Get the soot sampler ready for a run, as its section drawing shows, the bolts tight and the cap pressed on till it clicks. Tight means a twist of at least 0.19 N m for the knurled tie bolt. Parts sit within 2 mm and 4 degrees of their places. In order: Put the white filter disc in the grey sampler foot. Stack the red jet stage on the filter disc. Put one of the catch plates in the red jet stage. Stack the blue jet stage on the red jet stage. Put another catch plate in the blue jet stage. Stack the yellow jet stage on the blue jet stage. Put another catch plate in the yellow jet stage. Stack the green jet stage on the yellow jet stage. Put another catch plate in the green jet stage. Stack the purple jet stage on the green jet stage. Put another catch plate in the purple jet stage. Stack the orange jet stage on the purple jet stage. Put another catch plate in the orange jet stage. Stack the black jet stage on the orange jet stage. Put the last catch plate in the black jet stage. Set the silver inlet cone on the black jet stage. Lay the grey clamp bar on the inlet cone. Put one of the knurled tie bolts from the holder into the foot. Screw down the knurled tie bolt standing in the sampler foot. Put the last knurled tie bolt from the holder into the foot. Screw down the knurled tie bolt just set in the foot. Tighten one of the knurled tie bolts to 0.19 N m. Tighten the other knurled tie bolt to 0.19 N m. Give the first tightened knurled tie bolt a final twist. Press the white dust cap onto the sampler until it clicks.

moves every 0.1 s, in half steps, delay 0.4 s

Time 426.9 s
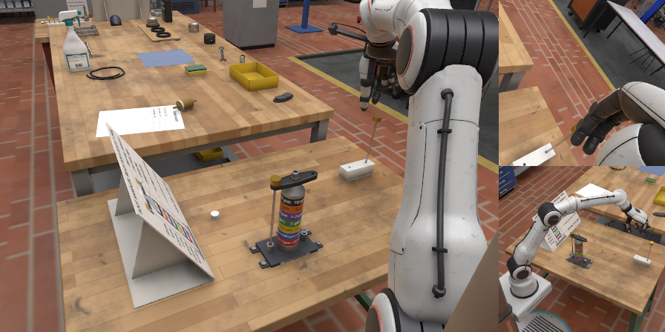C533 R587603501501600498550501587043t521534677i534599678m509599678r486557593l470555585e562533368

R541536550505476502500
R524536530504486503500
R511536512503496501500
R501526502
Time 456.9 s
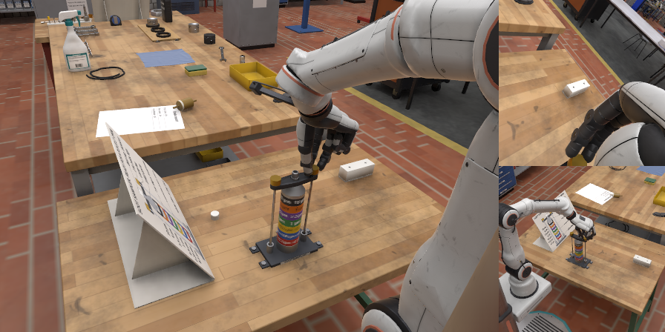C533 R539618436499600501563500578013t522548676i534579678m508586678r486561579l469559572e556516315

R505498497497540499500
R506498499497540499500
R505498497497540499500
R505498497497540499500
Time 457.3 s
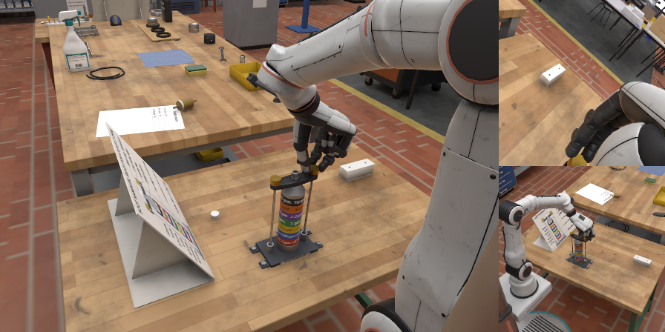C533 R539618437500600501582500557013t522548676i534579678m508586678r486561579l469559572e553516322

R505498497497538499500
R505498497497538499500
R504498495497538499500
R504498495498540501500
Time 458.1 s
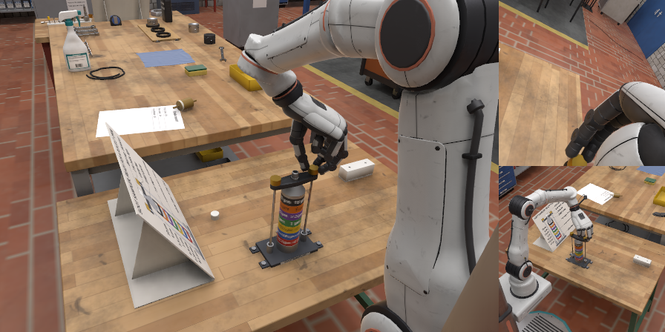C533 R540618438500600501600500501013t521548676i534579678m508586678r486561579l469559572e546519339

R504498495498538501500
R504500495498540501500
R503500496498540501500
R502498495498538501500
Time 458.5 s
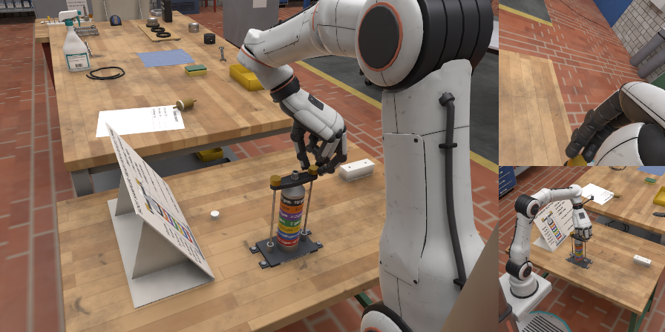C533 R540618438500600501596500472013t521548676i534578678m508586678r486561579l469559572e543522347

R502500495498538501500
R502500495496540502500
R502498495496540502500
R502500495498538501500
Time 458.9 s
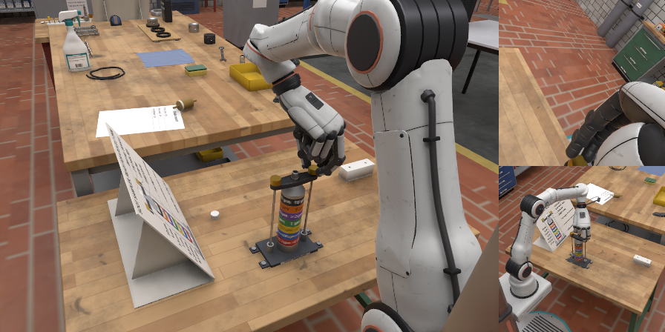C533 R541618438500600501584500445013t520548676i533578678m508586678r486561579l469559572e542526355

R502500495499538503500
R500498496499540503500
R500498496498540501500
R500500496498538501500
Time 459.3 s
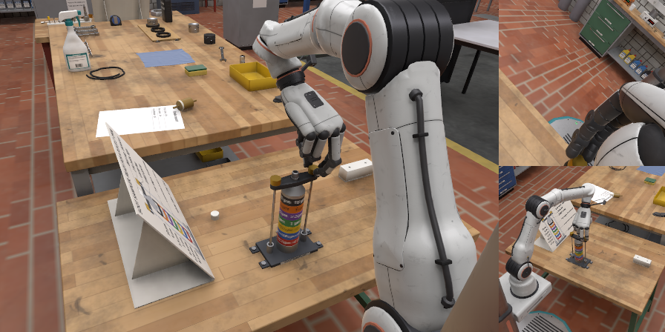C533 R542618438500600500564500423013t520548677i533578678m508586678r486561579l469559572e543529361

R500500496499538503500
R500498496499538503500
R500498496501538502500
R500498496501540502500
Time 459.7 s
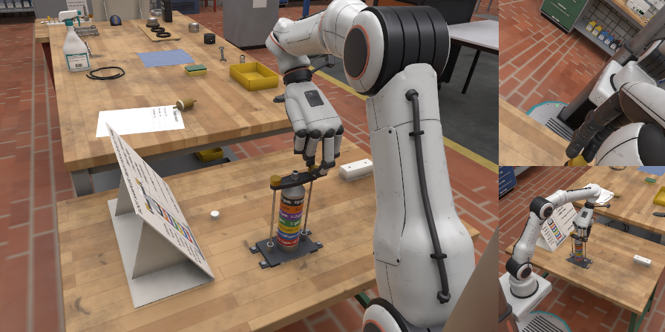C533 R543618438501600500539500408013t520548676i533578678m508586678r486561579l469559572e545532366

R498498496499538503500
R498498496499536503500
R498498496501530502500
R498498496501522502500
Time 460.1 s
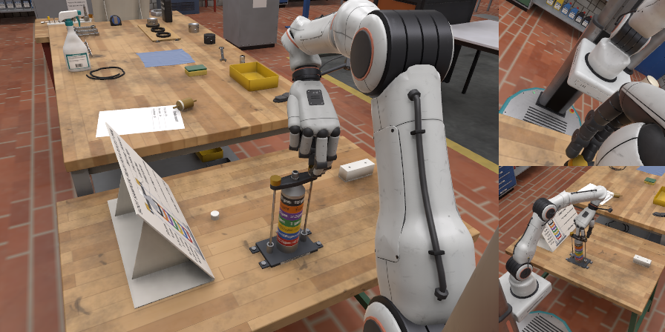C533 R543618437500600500511500401013t520548676i533578678m508586678r486561579l469559572e547533368

hold
hold
Rt502524492i498492497
Rt501511497i499496499m500494498
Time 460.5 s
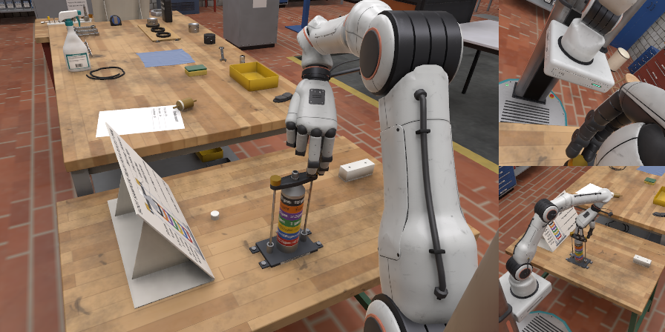C533 R544618437500600500486500401013t520548676i533579678m508586678r486561579l469559572e550533369

Rt500499500i500501500m500500501
Rm500501500
Rt500499500i500502500m500502500
R499500498500500500500t499499500i500502500m500502499
Rt499497500i499503500m500503500
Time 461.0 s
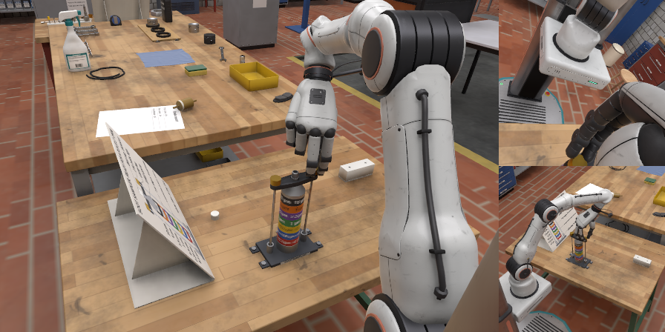C533 R544618437500600500483500401013t520548677i534579678m508587678r486561579l469559572e551533369

Rt500492500i500512500m500508500r500499502l500499502
Ri500513500m500505500r500497509l501497508
Rt501497500i500511500m501502500r500498507l501498505
Ri500503500r500499504l501498508
Ri500499500r500498505l501499506
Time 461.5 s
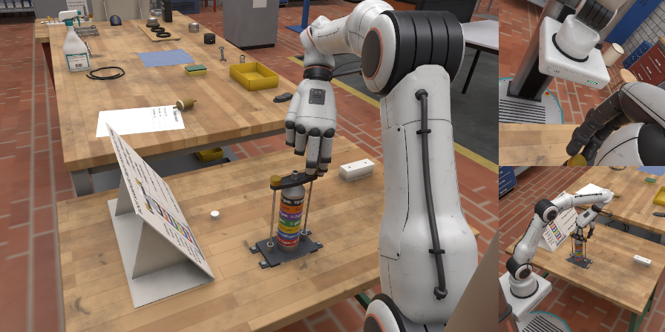C533 R543618437500600500483500401020t520544677i534583678m508589678r486561579l469559572e551533369

Rt501501500
Ri500498500r500498504
Rr500500503l500500501
Rr500501502
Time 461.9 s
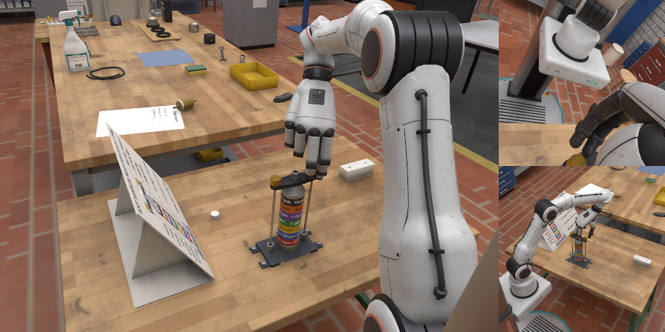C533 R543618437500600500483500401034t520539677i534596678m509594678r486558587l469557579e551533369

R500498500500494500500r500501502
R500496500500486500500
R499494498500478500500
R501494497500468500500
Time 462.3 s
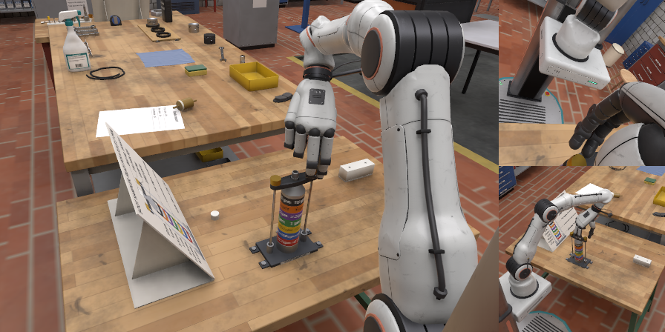C533 R543618437500600500483500401032t521540677i534593678m509594678r486556592l470556584e551533369

R501494497500462500500
R500494500500462500500
R500494500500462500500
R502494499501462497500
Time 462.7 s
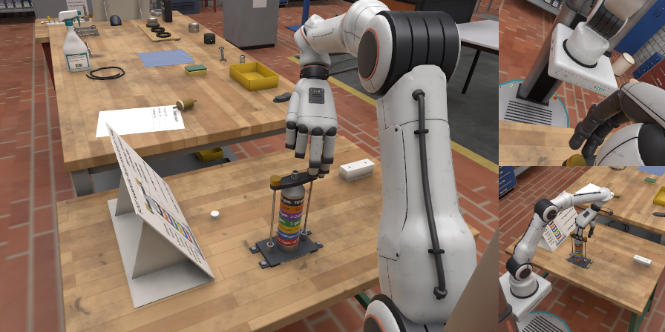C533 R543617437499600500496500400032t521540677i534593678m509594678r486557594l470556584e550534369

R501494497501460497500
R499494498499462498500
R499494498500462500500
R500494500502462499500
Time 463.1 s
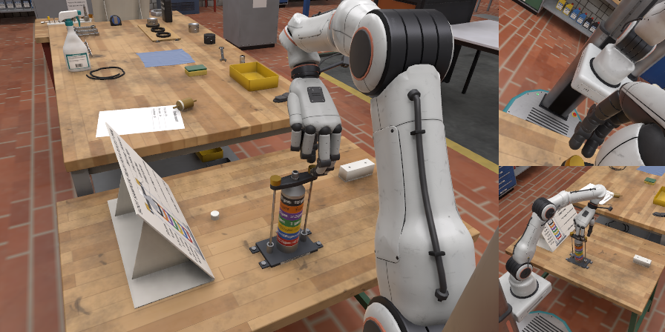C533 R543616438499600500525500403032t521540677i534593678m509594678r486557594l470556584e547533368

R499496498500460500500
R499496498499462498500
R501498497501462497500
R501498497502462499500
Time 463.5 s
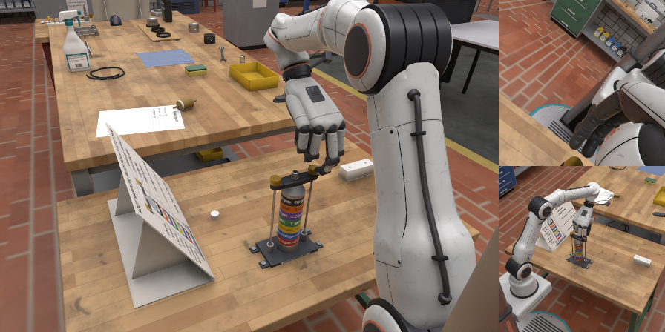C533 R542615438499600500552501415032t521540677i534593678m509594678r486557594l470556584e544531364

R501498497500462500500
R499498498500462500500
R499498498502462499500
R501496497502462499500
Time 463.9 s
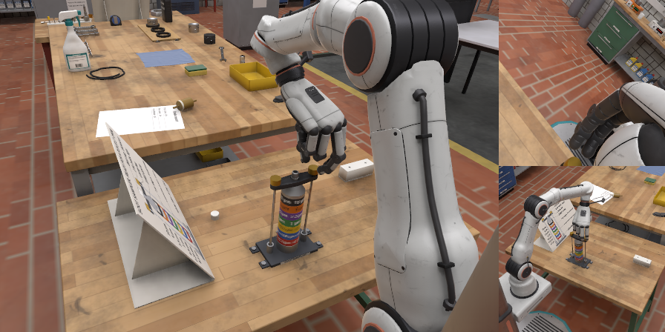C533 R542615438500600500575500433032t521540677i534593678m509594678r486557594l470556584e543528359

R501498497500462500500
R501498497500462500500
R501498497502462499500
R501498497502462499500
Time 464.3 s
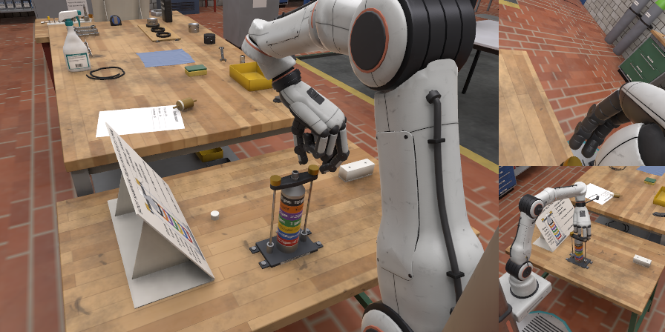C533 R541615438500600500591500458032t521540677i534593678m509594678r486557594l470556584e543525353

R501498497500462500500
R501496497500462500500
R501496497503462501500
R501498497503462501500
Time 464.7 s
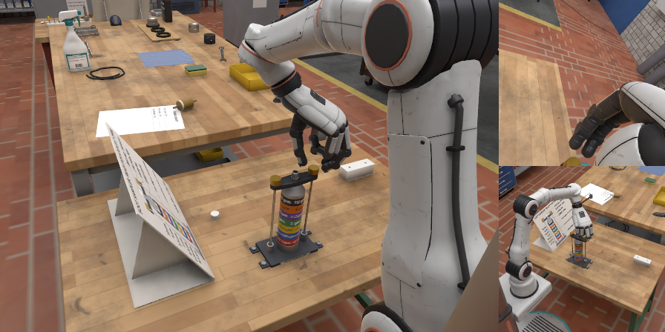C533 R540615438500600499599500486032t521540677i534593678m509594678r486557594l470556584e544522345

R501498497500462500500
R501498497500462500500
R501498497503462501500
R501498497503462501500
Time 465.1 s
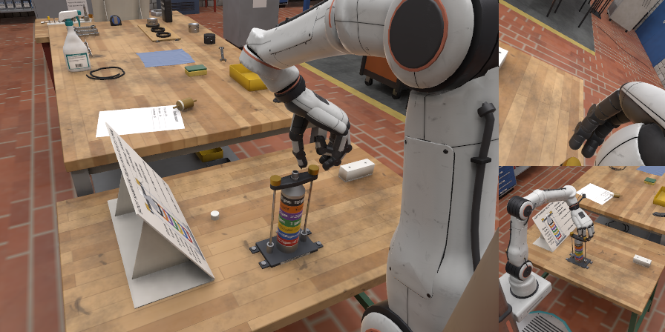C533 R540615437500600499599500515032t521540677i534593678m509594678r486557594l470556584e547519337

R501498497500462500500
R502498499500462500500
R502498499503462501500
R501498497503462501500
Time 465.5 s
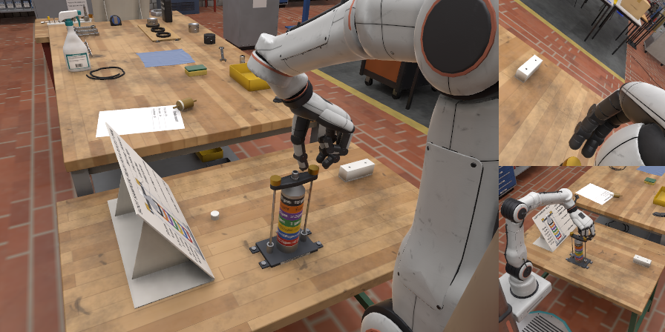C533 R539615437500600499590500544032t521540677i534593678m509594678r486557594l470556584e550517328

R501498497501464502500
R502496499501464502500
R502498499501462502500
R503498496503460501500
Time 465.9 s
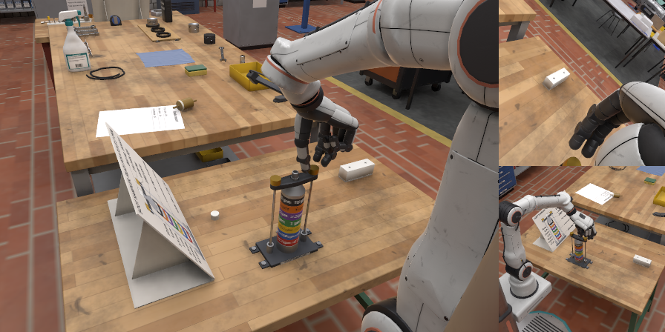C533 R539615436501600499573500568032t521540677i534593678m509594678r486557594l470556584e554516320

R503498496503462501500
R501498497501462502500
R502498499500464500500
R502498499500462500500
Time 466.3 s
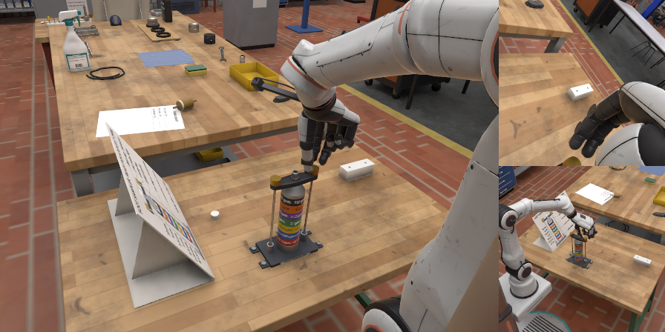C533 R539615436500600499551501586032t521540677i534593678m509594678r486557594l470556584e556516313

R501498497501462502500
R504498498501462502500
R504498498501462502500
R502500499499464503500
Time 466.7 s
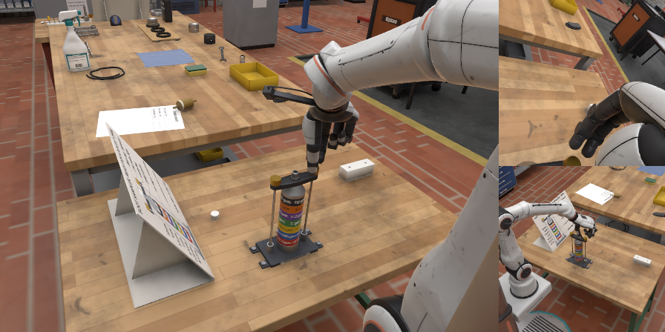C533 R539615435501600499523500597032t521540677i534593678m509594678r486557594l470556584e557516308

R502500499499464503500
R501500497499464503500
R501498497501462502500
R502498499501460502500
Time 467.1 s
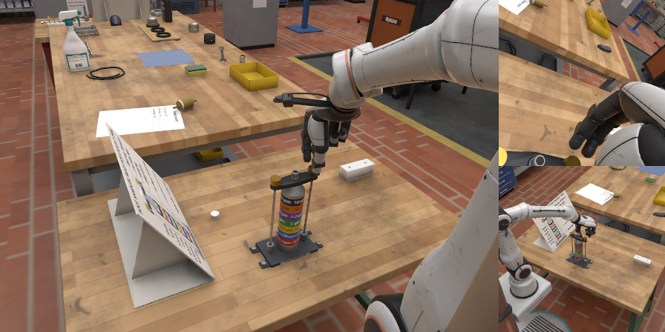C533 R540615434501600500494500600032t521540677i534593678m509594678r486557594l470556584e557516306

R502498499499462503500
R500500500499462503500
R500500500499462503500
R502500499498462501500
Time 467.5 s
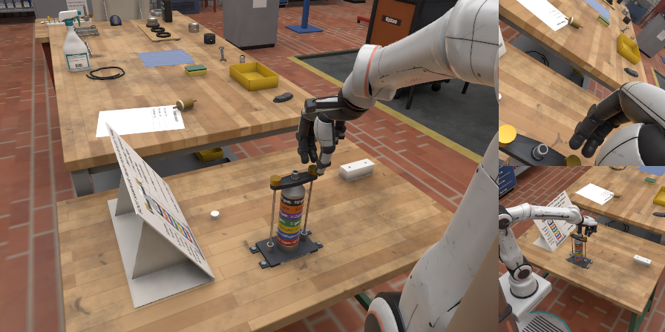C533 R540615434502600501466500594032t521540677i534593678m509594678r486557594l470556584e556516308

R501498497496460502500
R499498498496460502500
R500500500499462503500
R502500499499462503500
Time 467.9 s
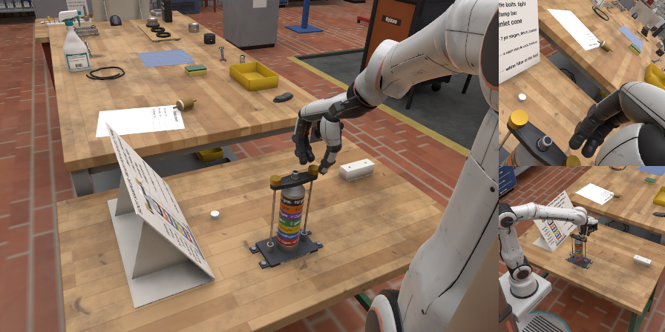C533 R541615434501600501441500581032t521540677i534593678m509594678r486557594l470556584e555516313

R502500499498462501500
R501502497497462499500
R501504497496462500500
R502506499496462502500
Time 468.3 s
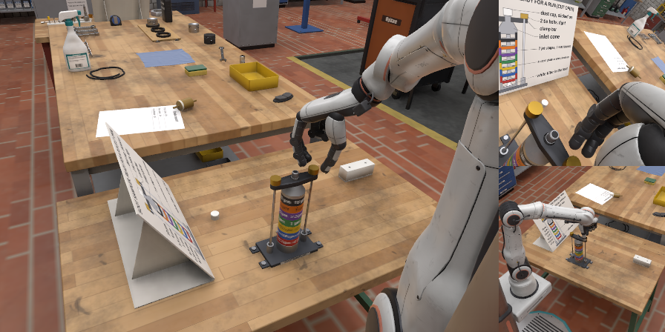C533 R541615433501600501420500560032t521540677i534593678m509594678r486557594l470556584e556516322

R502506499498462501500
R502506499498462501500
R502504499498462501500
R502506499497462499500
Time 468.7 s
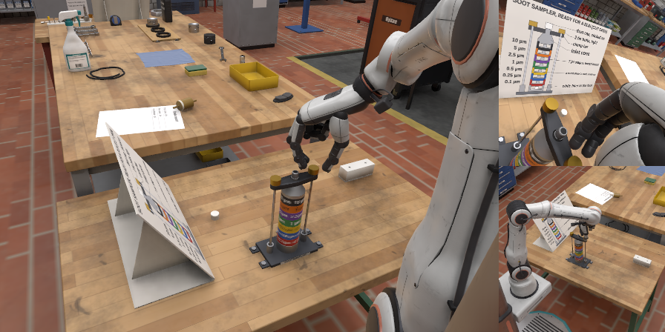C533 R542615433501600501406500534032t521540677i534593678m509594678r486557594l470556584e558517331

R499504498497462499500
R500506500497460499500
R502504499497466499500
R501504497497474499500
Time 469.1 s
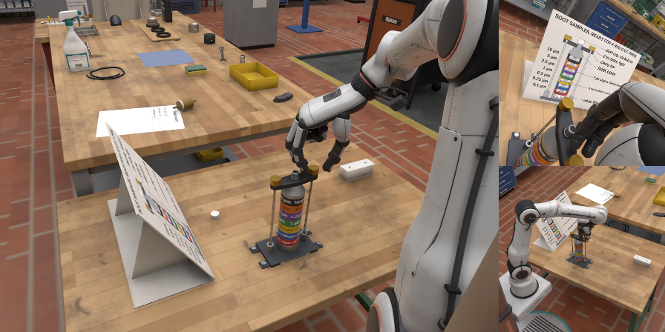C533 R543617434500600502400500506032t521540677i534593678m509594678r486557594l470556584e560519340

R499502498497484499500
hold
hold
R501498497500500500500
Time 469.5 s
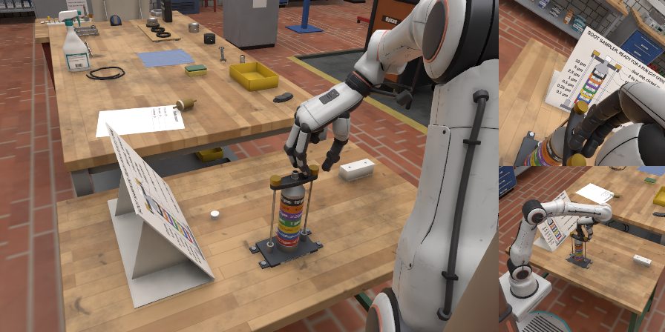C533 R543618434500600501402500479032t521540677i534593678m509594678r486557594l470556584e560522349

R501498497
hold
Rt500506500i500494500m500494500
hold
Ri500494500m500494500
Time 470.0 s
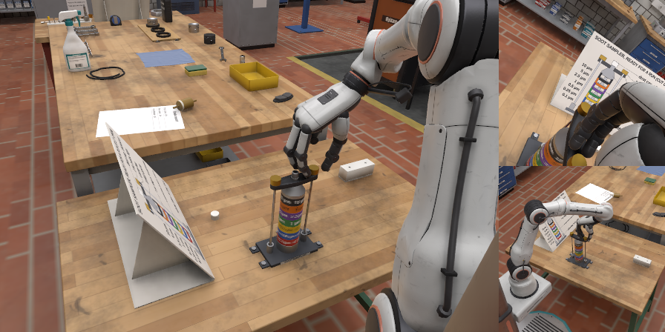C533 R543618434500600500404500473032t521540677i534593678m509594678r486557594l470556584e560523351

Rt500505500i500494500m500494500
Rt500505500i500494500m500499500
Rt500500499i500494500m500500499
Rt500502499i500498499m500497498
Rt501511497i499495498m499491497r500500498l500500499
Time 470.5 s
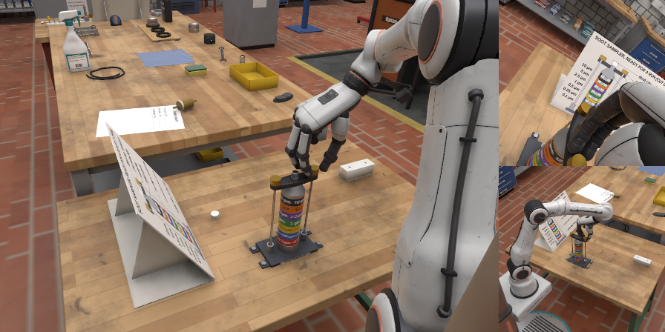C533 R543618434500600500404500474021t521545677i534587678m509589679r486557594l470556584e560523351

Rt501519495i498492497m499488496r500500496l501500496
Rt502520494r500500496l501501496
Ri498492497r500500496l501501496
R502498499500504500500m500489496r500500496l501501496
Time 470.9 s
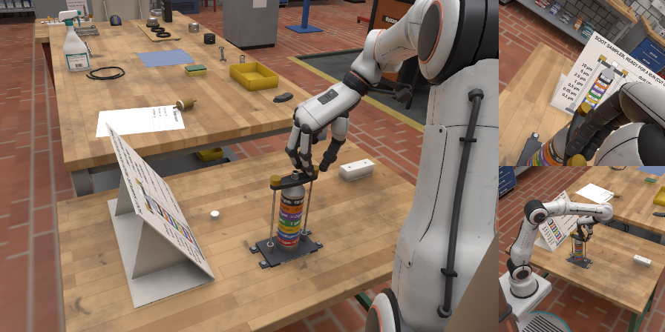C533 R543618434500600500404500474018t521545677i534582679m509588678r486557594l470556584e560523351

R501498497500512500500t501518495r500500496
R499498498500522500500r500501496l500501497
R499498498500532500500r500501496l500501497
R501498497502538499500t501521493i498492497m499488495r500501496l500501497
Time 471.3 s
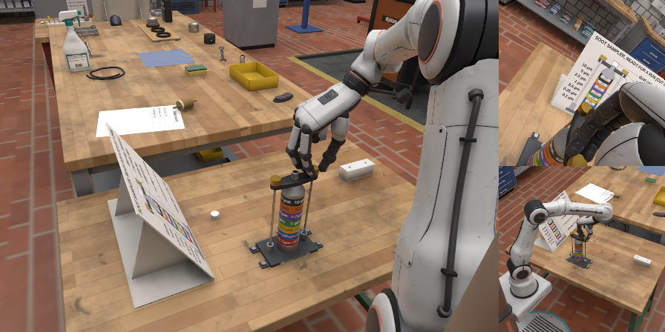C533 R543618434500600500404500474015t522548676i534581678m509587678r486557589l470557580e560523351

R501498497503540501500t502523492i498490496m499486494r499501496l500501497
R502498499503540501500t502525491i498489496m499485494l500501497
R500498500502538499500r499502498
R500498500502538499500l500501499
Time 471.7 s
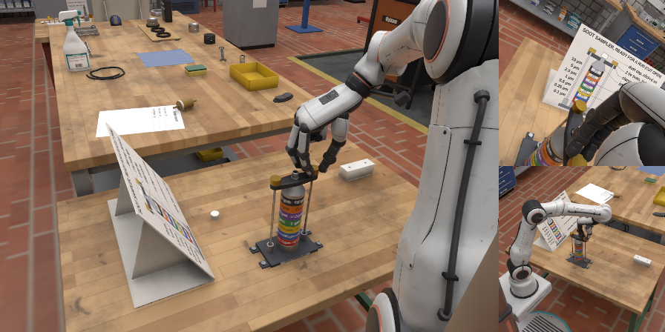C533 R543618434500600499401500489015t522548677i534581678m509587679r486557584l470558576e560522347

R500498500503538501500r500502499
R500498500503540501500
R500498500502538499500
R501498502502538499500
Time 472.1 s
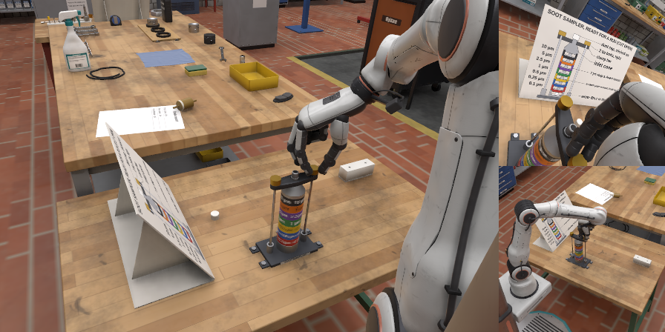C533 R542618433500600499402500519014t522549676i534581678m509587679r486558580l469559573e559519339

R501498502502538499500
R503498501502538499500
R501498502502538499500
R501498502502538499500
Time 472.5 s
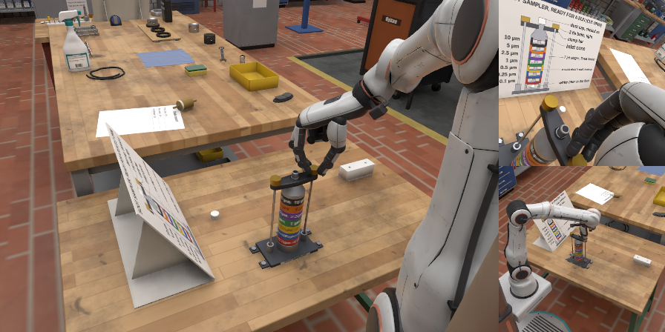C533 R542618433500600500411500547014t522549676i534581678m509587679r486560580l469560572e558517330

R503498501502538499500
R503498501502538499500
R503498501501538497500t499524492r499501499
R503498501501538497500
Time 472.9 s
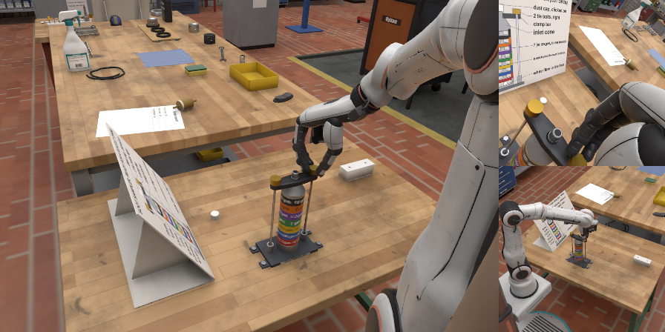C533 R541618433500600499429500570014t523549676i534581678m509587679r486560580l469560572e556516321

R503498501501538497500
R503498501501538497500
R503498501501538497500
R504498500501536497500
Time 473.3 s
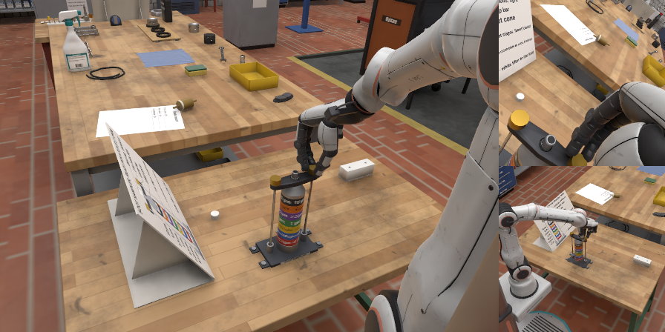C533 R540618433499600499452500588013t523549676i534581678m509587679r486560579l469560572e555516313

R505498502501534497500
R505498502499534498500
R504498500499536498500
R504500500501538497500
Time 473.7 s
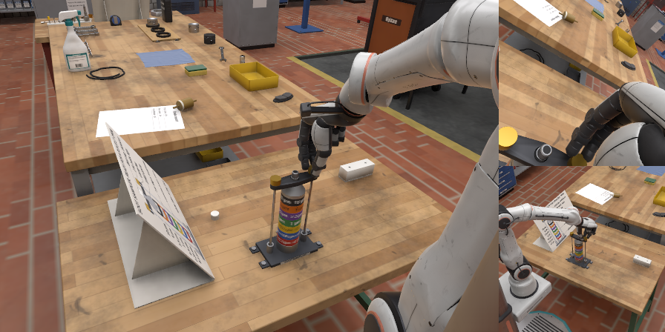C533 R540618434500600500479500598014t522549676i534581678m509587679r485560579l469560572e556516308

R505500502501540497500
R505498502499540498500
R507498501499538498500
R507498501498538496500
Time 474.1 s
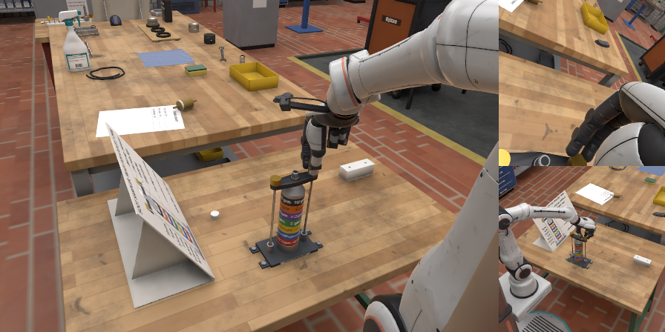C533 R539618434499600500506501600013t522549676i534581678m509587679r485560579l469560572e557516307

R507498501498540496500
R507498501499540498500
R507498501499538498500
R506498499498538496500
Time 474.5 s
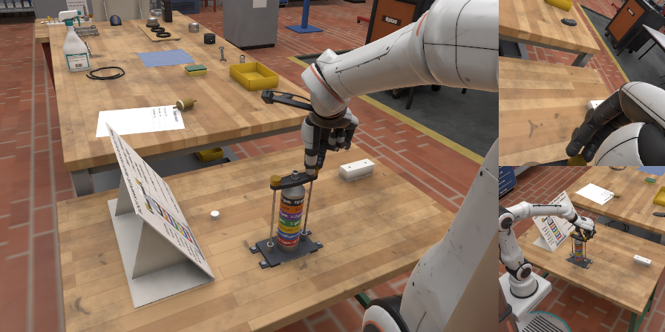C533 R539618435499600500535500594013t522548677i534580678m509586679r485560579l469560572e557516309

R506498499498538496500t498525491r500501500
R508498498497538499500
R508498498497540499500
R508498498499540498500
